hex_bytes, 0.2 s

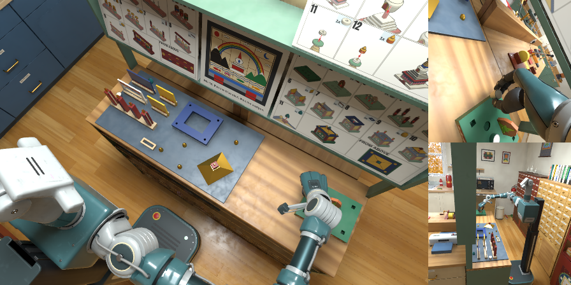R 276 938 217, 20 98 3, -2 -3 100, 17, tips 15 30 125, 24 64 126, 7 61 125, -10 42 58, -22 41 53. Base. Camera 1027, -4 92 39, 100 5 0

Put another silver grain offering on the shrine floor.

70C6878587EC802786F99800800800800800800800800800800800800800800800800800800
